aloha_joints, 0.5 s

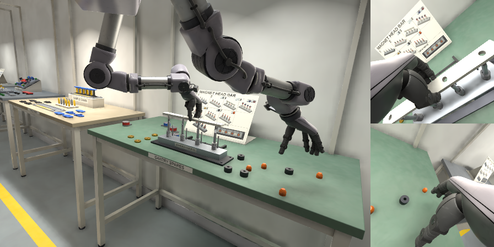R joints 32 -16 47 157 44 -164, 623 8 984, 0 0 -100, 100 0 0, 96, tips 15 -12 123, 26 105 124, 5 106 125, -16 106 122, -40 102 103. L joints -23 4 115 -23 -67 45, 333 356 1028, -2 2 -100, -78 -63 0, 26, tips 15 -26 124, 22 -68 125, 5 -68 125, -12 -43 55, -28 -40 51. Torso joints 717. Base. Camera 58 -614 1235, 23 95 -23, 97 -23 5
[-0.393, 0.075, 2.013, -0.396, -1.162, 0.789, 0.27, 0.015, -0.026, 0.124, 0.022, -0.068, 0.125, 0.005, -0.068, 0.125, -0.012, -0.043, 0.055, -0.028, -0.040, 0.051, 0.553, -0.273, 0.814, 2.741, 0.759, -2.869, 1.00, 0.015, -0.012, 0.123, 0.026, 0.105, 0.124, 0.005, 0.106, 0.125, -0.016, 0.106, 0.122, -0.040, 0.102, 0.103, 0.717, 0.000, 0.000, 0.000]

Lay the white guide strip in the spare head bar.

[-0.382, 0.065, 1.816, -0.446, -0.990, 0.872, 0.12, 0.018, -0.053, 0.115, 0.021, -0.054, 0.121, 0.005, -0.056, 0.120, -0.012, -0.042, 0.056, -0.027, -0.040, 0.051, 0.554, -0.273, 0.813, 2.741, 0.759, -2.869, 1.00, 0.015, -0.012, 0.123, 0.026, 0.105, 0.124, 0.005, 0.106, 0.125, -0.016, 0.106, 0.122, -0.040, 0.102, 0.103, 0.717, 0.000, 0.000, 0.000]
